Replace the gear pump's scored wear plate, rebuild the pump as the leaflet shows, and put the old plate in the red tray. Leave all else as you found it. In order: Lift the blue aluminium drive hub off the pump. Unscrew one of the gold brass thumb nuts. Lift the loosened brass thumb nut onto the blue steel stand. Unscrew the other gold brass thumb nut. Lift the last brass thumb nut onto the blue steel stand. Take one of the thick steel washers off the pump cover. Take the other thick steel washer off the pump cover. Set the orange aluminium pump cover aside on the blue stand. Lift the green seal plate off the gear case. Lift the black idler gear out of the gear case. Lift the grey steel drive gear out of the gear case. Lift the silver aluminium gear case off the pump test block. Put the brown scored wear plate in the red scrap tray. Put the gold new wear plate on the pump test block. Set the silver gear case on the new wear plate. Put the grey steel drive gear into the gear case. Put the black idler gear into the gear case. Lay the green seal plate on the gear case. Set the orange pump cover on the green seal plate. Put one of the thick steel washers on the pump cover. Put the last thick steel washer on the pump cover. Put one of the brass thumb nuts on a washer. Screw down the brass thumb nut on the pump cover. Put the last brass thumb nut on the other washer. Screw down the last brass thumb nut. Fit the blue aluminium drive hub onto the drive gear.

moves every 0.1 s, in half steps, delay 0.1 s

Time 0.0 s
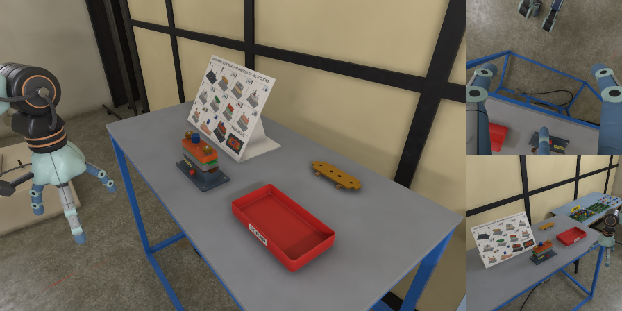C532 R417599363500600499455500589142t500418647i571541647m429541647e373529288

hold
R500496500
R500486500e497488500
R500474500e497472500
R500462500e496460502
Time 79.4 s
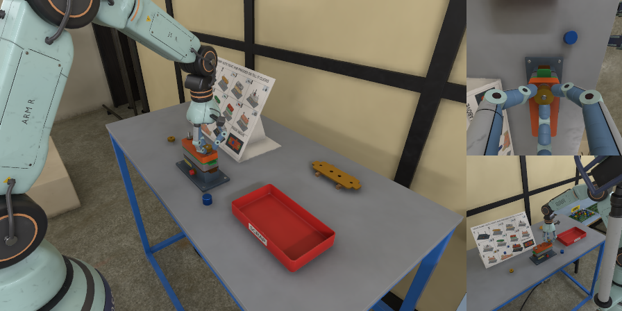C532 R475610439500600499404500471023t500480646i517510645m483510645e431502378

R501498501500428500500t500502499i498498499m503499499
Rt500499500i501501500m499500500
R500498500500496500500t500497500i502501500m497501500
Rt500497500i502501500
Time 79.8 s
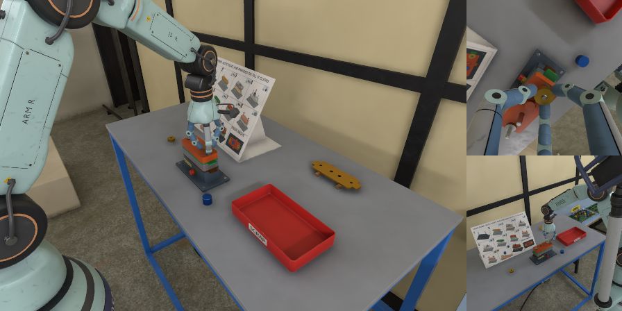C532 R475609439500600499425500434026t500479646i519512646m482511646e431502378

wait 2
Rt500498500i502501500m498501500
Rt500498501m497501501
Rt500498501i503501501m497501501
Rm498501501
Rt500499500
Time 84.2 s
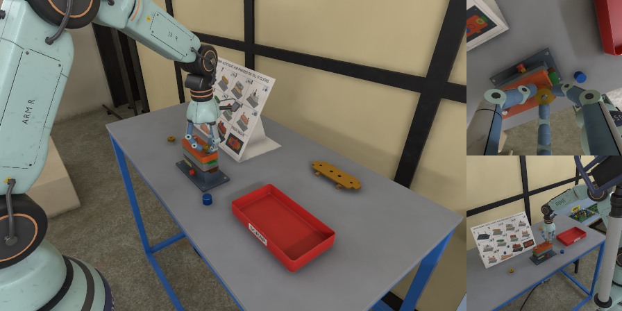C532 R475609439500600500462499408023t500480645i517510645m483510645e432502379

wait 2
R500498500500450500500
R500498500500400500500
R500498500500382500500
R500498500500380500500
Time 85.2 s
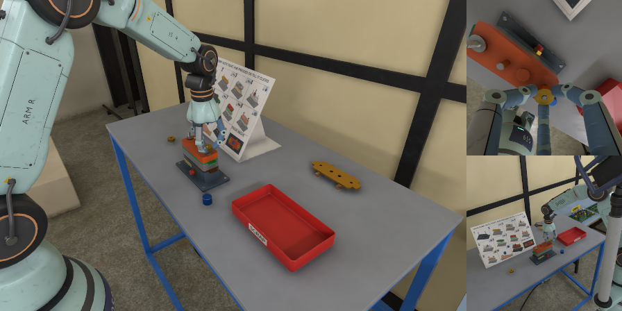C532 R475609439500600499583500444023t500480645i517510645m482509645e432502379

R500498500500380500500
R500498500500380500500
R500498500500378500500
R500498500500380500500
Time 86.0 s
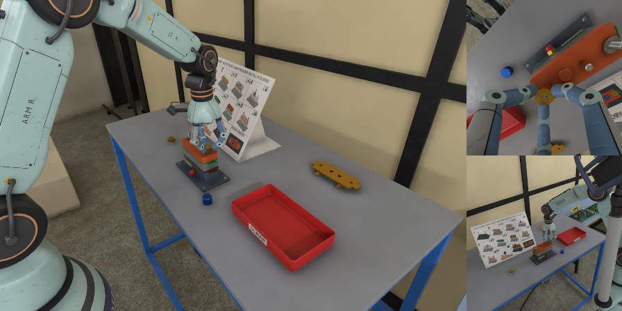C532 R475609439500600500537500593023t500480645i517510645m483509645e432502378

R499498501499380499500
R500498500500380500500
R500498500500380500500
R500498500500380500500
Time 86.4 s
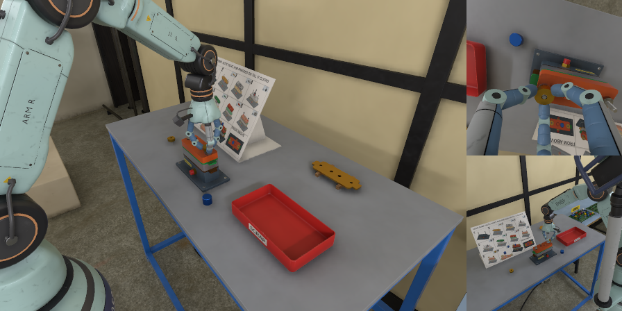C532 R476609439500600500450500587023t500480645i517510645m483510645e431502378

R500498500500380500500
R499498499500380500500
R499498499500380500500
R500498500499378499500
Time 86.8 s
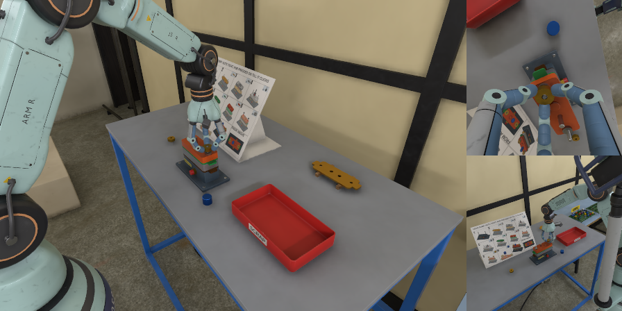C532 R475609439500600500401500515023t500480645i517510645m483510645e431502378

R500498500499380499500
R500498500500388500500t500505498i491495496m508497497
R500498500500430500500t500502499i497498499m503499499
R500498500500476500500t500499500i501500500m499501500
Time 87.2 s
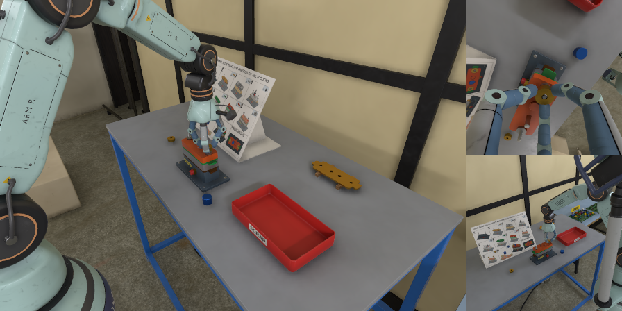C532 R475609439500600499422499437024t500480645i517510645m483510645e431502379

Rt500497500i503501500m498502500
Rt500497500
Rm499501500
Ri502501500m499501500
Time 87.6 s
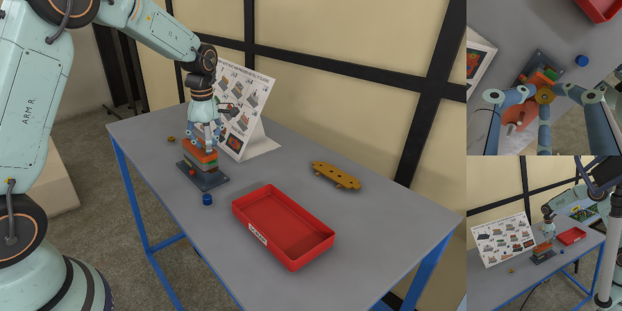C532 R475609439500600499425499434030t500477645i520511646m481512645e431502378

Rt500498501m498501501
Rt500498501i502501501m497501501
Rt500498501i502501501
Rt500498501
Ri501501500
Rt500499500
R500500500500526500500
R500500500500574500500
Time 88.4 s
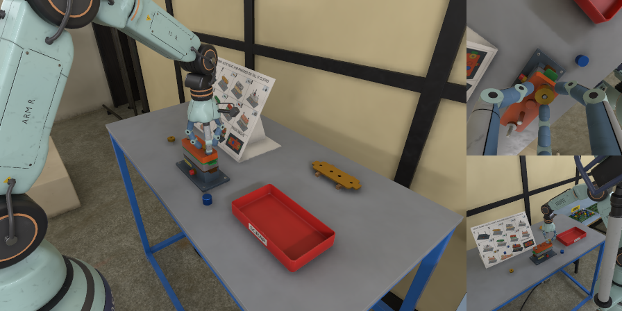C532 R475609439500600499423499436036t500473647i523513646m478513646e431502378

R500500500501606499500
R500500500501618499500
R499500499501620501500m499501500
R500500500501620501500
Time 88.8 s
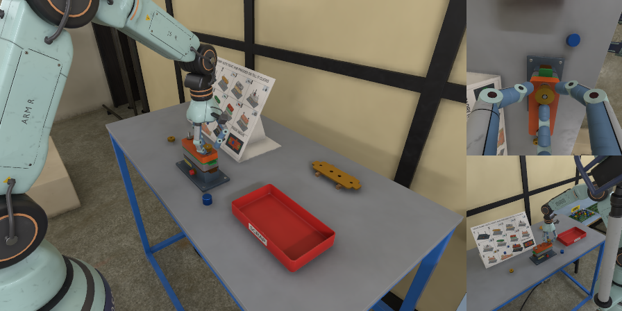C532 R475609439501600500400501497036t500473647i523513646m478513646e431502378

R500500500500622500500
R500500500500620500500
R500500500501618501500
R500500500501620501500
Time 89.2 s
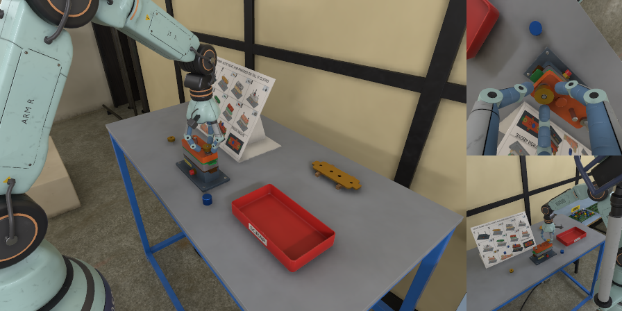C532 R475609439501600500444500583037t500473647i523513646m477514646e431502378

R500500500500620500500
R500500500500620500500
R500500500501618501500
R500500500501620501500
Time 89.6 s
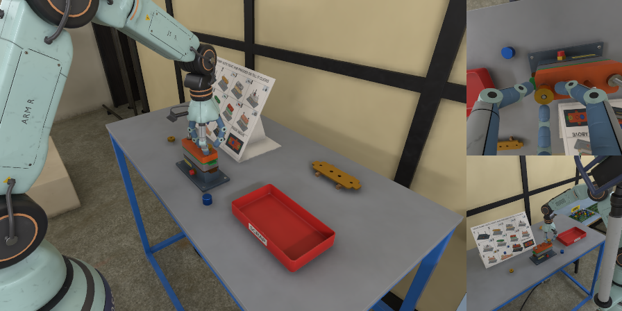C532 R475609439501600500530500596037t500473647i523513646m477514646e431502378

R500500500500620500500
R500500500500620500500
R500500500501620501500
R500500500501620501500
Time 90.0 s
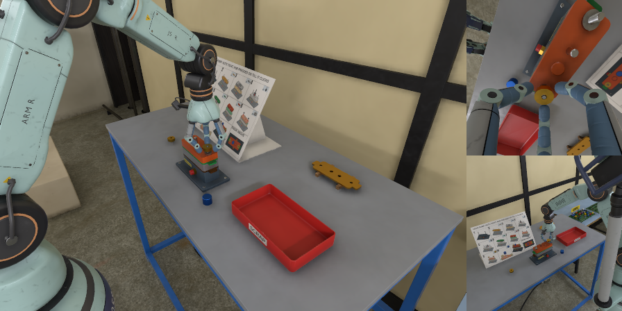C532 R475609439500600499593500536037t500473647i523513646m477514646e431502378

R501500499500620500500
R500500500500618500500
R500500500500620500500
R500500500501620499500
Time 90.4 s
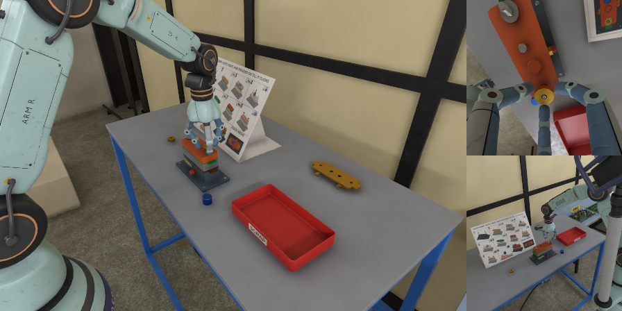C532 R475609439500600499592500461037t500473647i523513646m477514646e431502378

R500500500501620499500
R500500500500620500500
R500500500500620500500
R500500500500620500500
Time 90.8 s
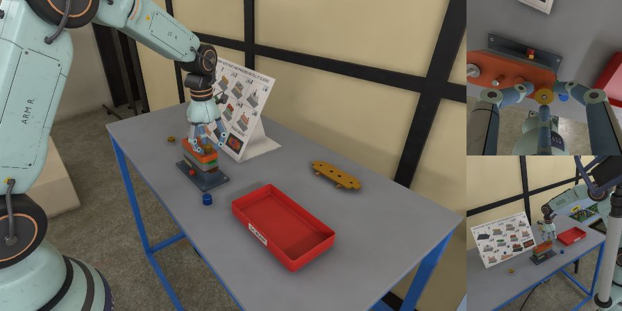C532 R475609439500600499515499401037t500473647i523513646m477514646e431502378

R500500500501592501500t500512500i490494500m510494500
R500500500500544500500
Rt500501499i498499499m502499499
R500500500500500500500t500503497i495497497m504497497
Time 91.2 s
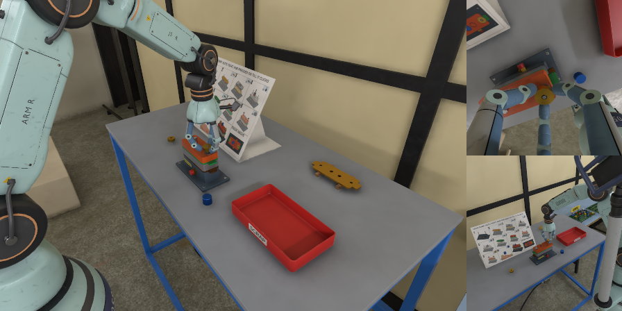C532 R475609439500600499462499407025t500480648i518510648m482511647e431502378

Rt500508495i489494494m510494494
Rt500511496i487493493m512493494
Rt500506498i492496496m507495497
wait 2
R499498499500450500500
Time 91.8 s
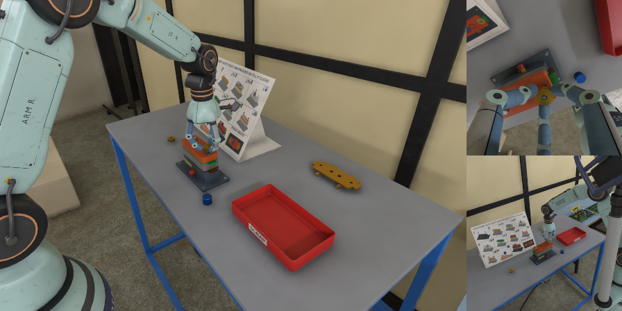C532 R475609439500600500463500407024t500480646i518510646m482510646e431502378

R499498499500402500500
R500500500500382500500i492495496m509496496
R500498500499380499500t500507496i491494495m510495495
R499498499499380499500t500508496i489493494m512494494
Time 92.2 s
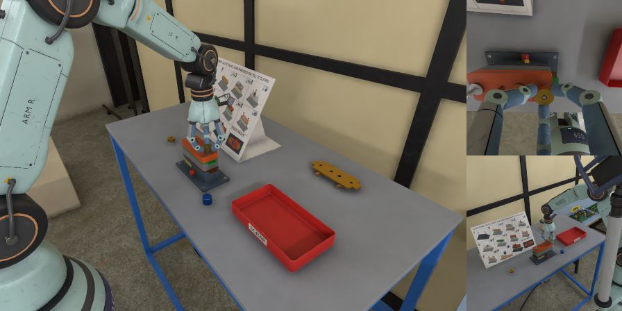C532 R475609439500600500531500405024t500480646i517510646m482510646e431502378

R499498499500380500500t500509496
R500498500500380500500
R500498500500382500500
R500498500500382500500
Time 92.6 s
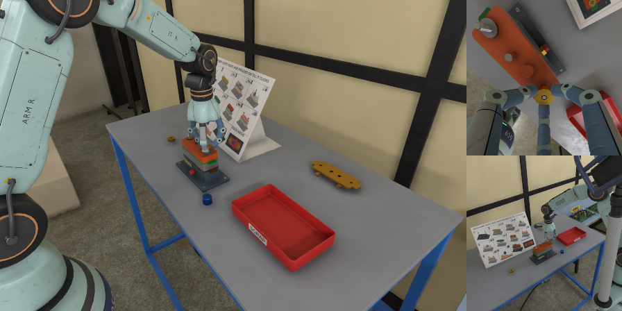C532 R475609439500600500589500455023t500480645i517510645m482510646e431502378

R500498500500380500500
R500498500499380499500
R500498500499380499500
R500498500500380500500
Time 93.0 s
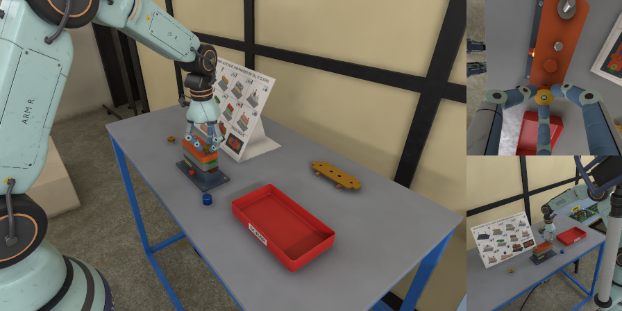C532 R475609439500600500592500540023t500480645i517510645m482510646e431502378

R501498499500378500500
R501500499500380500500
R500500500499380499500
R500500500499380499500
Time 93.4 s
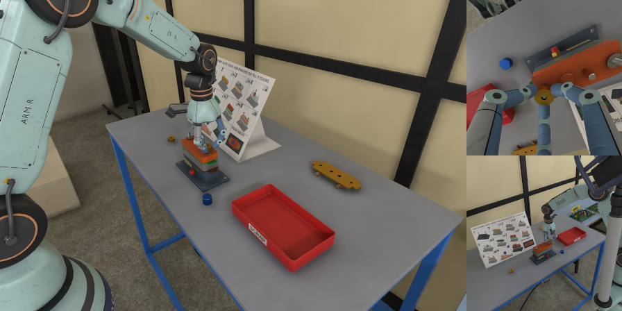C532 R475609439500600500514500599023t500480645i517509645m483510646e431502378

R500500500499380499500
R500500500499380501500
R500500500499380501500
R500500500500380500500
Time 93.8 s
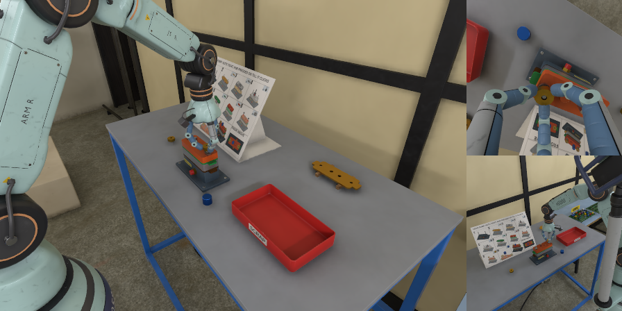C532 R475609439499600500432500573023t500480645i517509645m483510646e431502378

R500498500500380497500
R500498500500380497500
R500500500500382500500
R500500500499380501500
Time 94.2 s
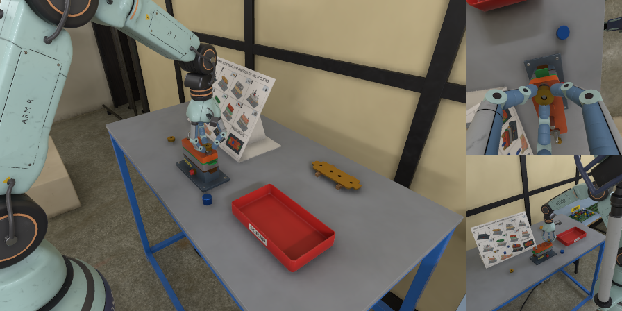C532 R475609439500600500400500492023t500480645i517509645m483510646e431502378

R500500500500388500500
R499498501500430500500
R500496500500476500500
R500496500t500507497i491496496m509494495
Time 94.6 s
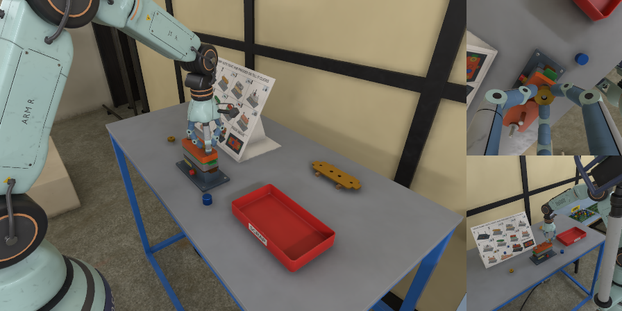C532 R475608439499600499425499434023t500480645i517509645m483510646e431502378

Rt500505498i493497497m507495497
hold
hold
R500492500
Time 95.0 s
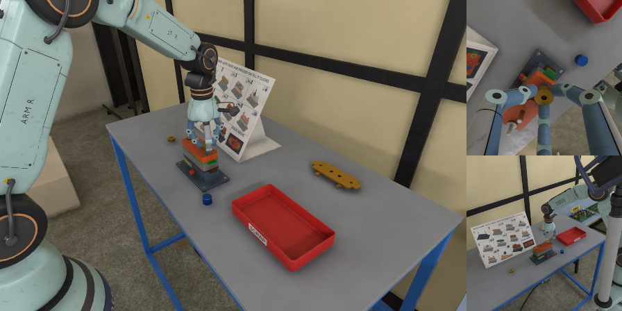C532 R475608439500600500425499434024t500480646i517509645m482510646e431502378

R500484500
R500480500
R500482500
R500490500t500507497i492496496m509495495
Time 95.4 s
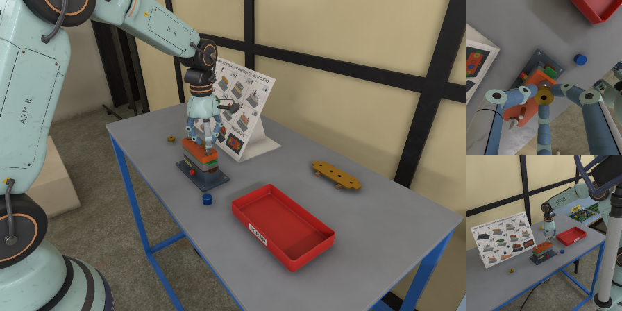C532 R475605439500600500425500434024t500480646i517510645m482510646e430501377

R500496500t500506498i493496497m508495496
hold
hold
hold
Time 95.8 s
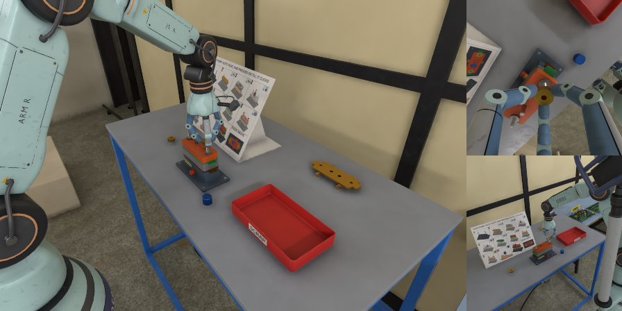C532 R475604439500600500425500434024t500480646i517509645m482510646e430501377

hold
hold
R500502500
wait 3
R499492501500502500500
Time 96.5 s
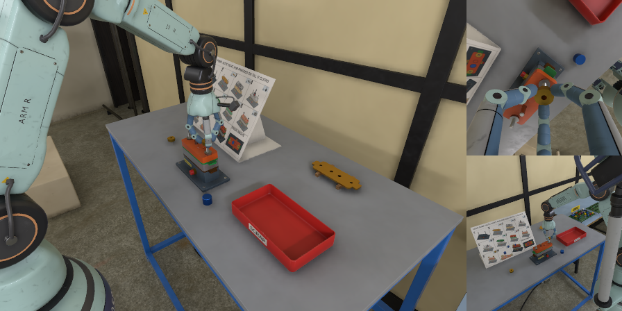C532 R475604439500600500425499434024t500480646i517509645m482510646e430501377

R494484506500510500500
R489488514500532500500
R484494526500554500500
R480498536500570500500
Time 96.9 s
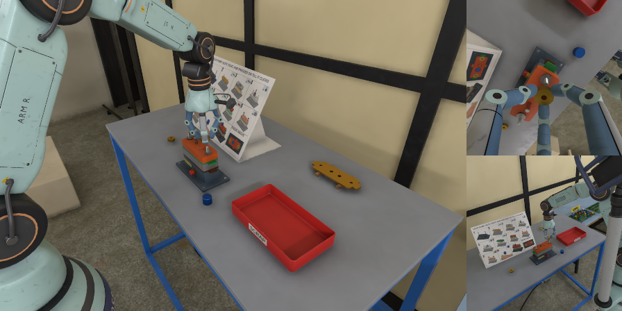C532 R474602441500600500415500447024t500480646i517509645m482510646e430501377

R478500540500576500500t500508496i491495496m510495495
R475500540503578500500t500509496i490494495m511494494
R475500540503580500500i489494495m512493494
R475500540501582501500
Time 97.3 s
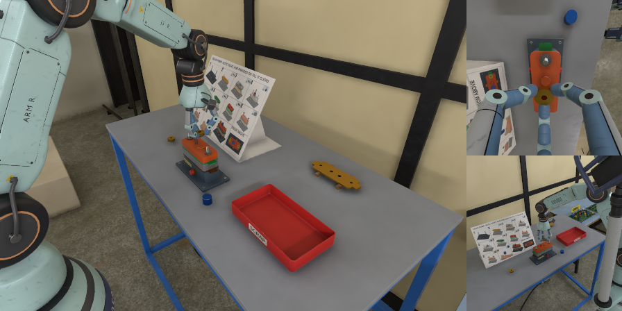C532 R468602451500600500400500509023t500480645i517509645m483510645e428503382

R475500540501580501500
R475500540500580500500
R477500539500580500500
R477500539501580501500
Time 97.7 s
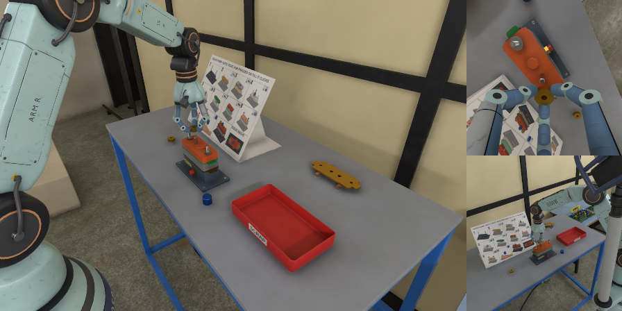C532 R463602460501600500423501564023t500480645i517509645m483510645e427506387

R475500540501580501500
R475500540500580500500
R475502540500580500500
R477510539501580501500
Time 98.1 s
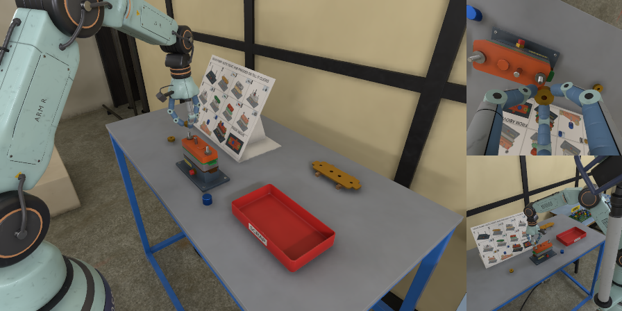C532 R458602468501600499473501596023t500480646i517509645m483510645e426509393

R477522539501580501500
R477548539500580500500
R475572540500580500500
R477584542500582500500
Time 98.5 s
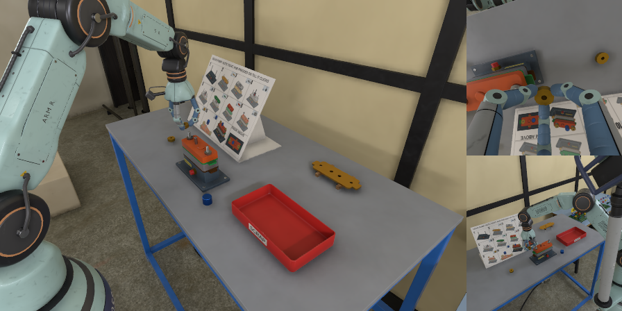C532 R452612477501600499531501595023t500480645i517509645m483510645e426516401

R475584540501580501500
R477580539501576501500
R481574532501568501500
R488562521501544499500
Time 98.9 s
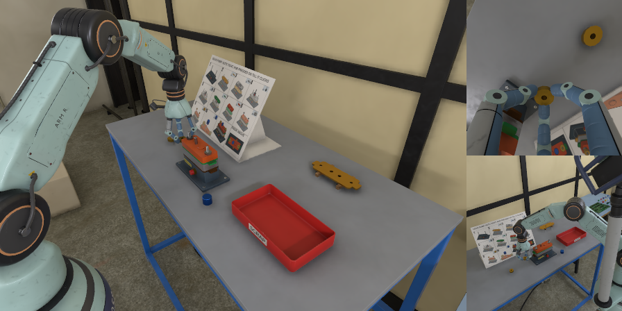C532 R448627484499600498574502568023t500480645i517509645m483510645e426525409

R493550510501520499500
R497534503
R500518500500502500500t500507497i491496496m508494496
R501508499t500502499i497499499m503498499
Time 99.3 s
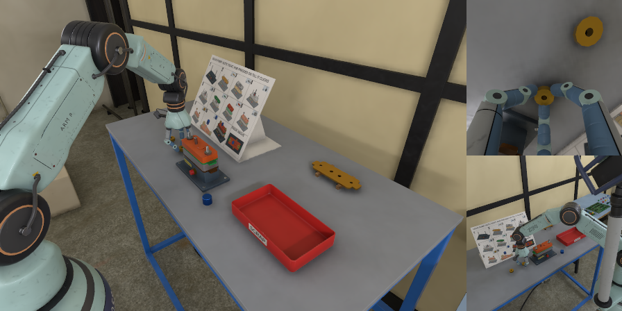C532 R447637486500600498583501556023t500480646i517509645m483510645e426531414

Rt500499500i501500500m499501500
Rt500497500i503501500m498502500
Rt500495500i504502500m496503500
Rt500491500i507505500m493504500
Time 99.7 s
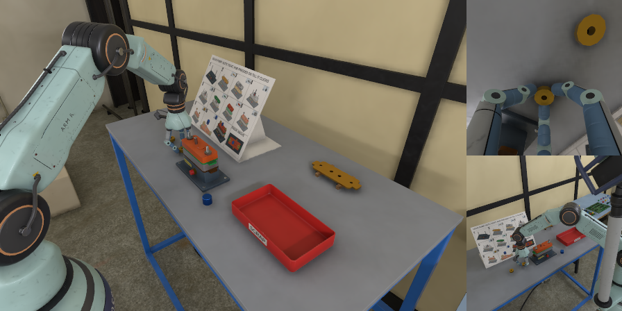C532 R447638486500600498583501556028t500478646i519510646m481511646e426531414

Rt500493501i506504501m494503501
Ri504503501
hold
Rm499501500
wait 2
R500488500
